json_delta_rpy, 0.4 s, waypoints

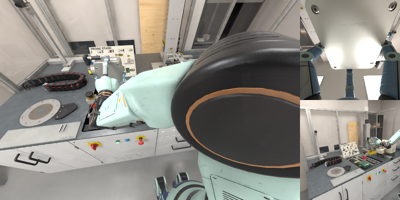R 505 327 1241, 99 -1 15, -7 85 53, 113, tips 0 -69 147, 70 41 146, -38 20 152. Base. Camera 53 200 1497, 66 -10 -74, -14 -99 0

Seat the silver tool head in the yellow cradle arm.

{"arm": {"position": {"x": -0.7, "y": -1.1, "z": -8.8}, "rotation": {"roll": 0.3, "pitch": -0.4, "yaw": -0.1}, "grip": 0.69, "thumb": {"thumb_x": 0.0, "thumb_y": 31.9, "thumb_z": -0.8}, "index": {"index_x": -38.5, "index_y": -28.3, "index_z": 5.5}, "middle": {"middle_x": 7.0, "middle_y": -3.6, "middle_z": -0.8}}, "base": {"forward": 0.1, "left": 0.0, "turn_left": 0.0}}
